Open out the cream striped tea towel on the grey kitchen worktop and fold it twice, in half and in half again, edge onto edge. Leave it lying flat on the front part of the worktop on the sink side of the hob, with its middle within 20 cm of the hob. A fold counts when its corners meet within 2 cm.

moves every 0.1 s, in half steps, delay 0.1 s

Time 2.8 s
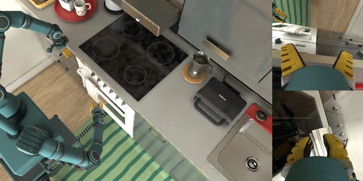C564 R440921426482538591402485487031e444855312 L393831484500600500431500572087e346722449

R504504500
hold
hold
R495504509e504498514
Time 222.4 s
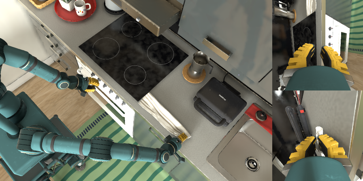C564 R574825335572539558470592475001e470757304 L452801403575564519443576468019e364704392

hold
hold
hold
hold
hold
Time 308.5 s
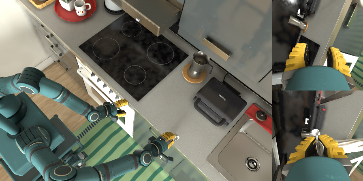C564 R549783324576537554498584445000e440734270 L493811374586539533482584448052e395731373

R457424534475488480500 L468506501467488480500
R453426541474488481500 L468508501467490480500
R453432545474490481500 L470508500469490481500
R454432552472490480500 L473508499469492481500
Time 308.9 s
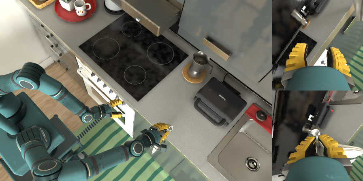C564 R539767331576536554514571431000e430723273 L486813374589534531498571430052e395730377

R454440557472490480500 L477508501469496481500
R452444563472488480500 L479508500469498481500
R451448567472488480500 L479508500470500484500
R450450568472488480500 L481508497470504484500
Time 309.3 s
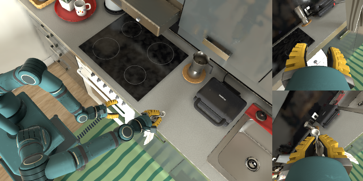C564 R529755343578536552529554421000e422715276 L481814374592528528509554416052e396730383

R449454570472490480500 L483508498470506484500e506508531
R450460571474490481500 L487508500471508487500e507510529
R453464570474490481500 L488508496473510488500
R453466570474490481500 L488508496473512488500
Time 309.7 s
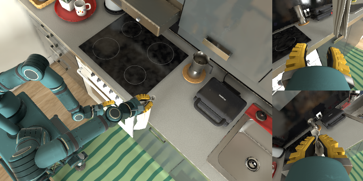C564 R519746357579535551541532415000e416709282 L478815373596523518509534406052e397732390

R455472567475490484500 L490506497476512489500
R462478559478492486500 L492504498478512490500
R467482548482492488500 L495504497481510492500
R470484543485494490500 L496504498485510494500
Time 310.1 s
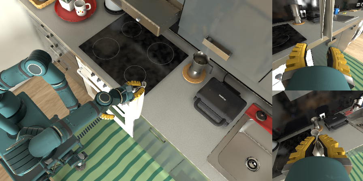C564 R510741370580535550549512414000e412705288 L476817372598518507504517401052e398734397

R477488535486496492500 L496502498489508494500
R481490531489496494500 L496502500489508494500
R486492522491496495500 L498502499493506496500
R491494513496498495500 L500502500495504497500
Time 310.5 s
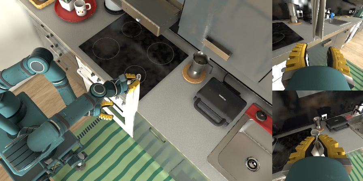C564 R505738377580535549552502415000e412704290 L475817372599515500498508400052e399736402

hold
R498500504
hold
R500500500
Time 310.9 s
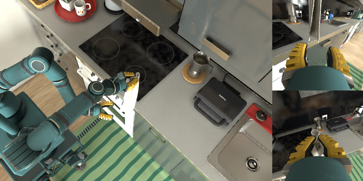C564 R504738378580534549553500415000e412704291 L475817372599514498497507400052e399737403

hold
hold
hold
hold
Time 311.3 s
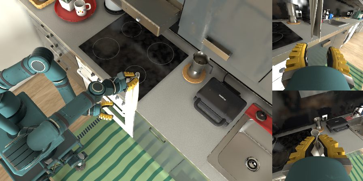C564 R504738378580534549553500415000e412704291 L475817372599514498497507400052e399737403

hold
hold
hold
hold
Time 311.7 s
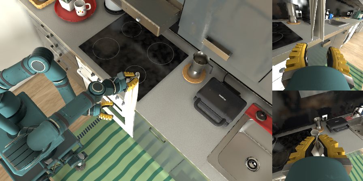C564 R504738378580534549553500415000e412704291 L475817372599514498497507400052e399737403

hold
hold
hold
hold
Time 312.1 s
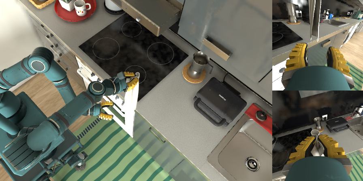C564 R504738378580534549553500415000e412704291 L475817372599514498497507400052e399737403

hold
hold
hold
hold
